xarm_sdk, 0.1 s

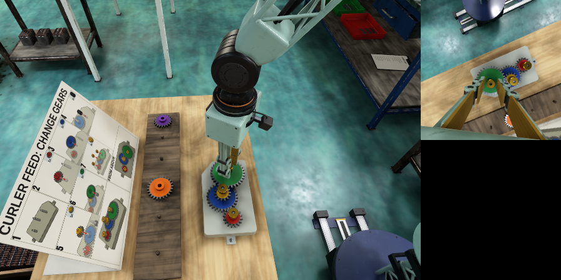R 736 -231 96, 0 0 -100, 52 85 0, 37. Base. Camera 808 171 719, -3 -62 -78, -100 6 -1
arm.set_servo_cartesian([736.1, -230.6, 96.2, 180.0, 0.3, 148.7])
arm.set_gripper_position(180)
base.move(0.0, 0.0, 0.0)

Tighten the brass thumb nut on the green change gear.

arm.set_servo_cartesian([736.2, -230.6, 96.2, 180.0, 0.3, 148.3])
arm.set_gripper_position(108)
base.move(0.0, -0.1, 0.0)
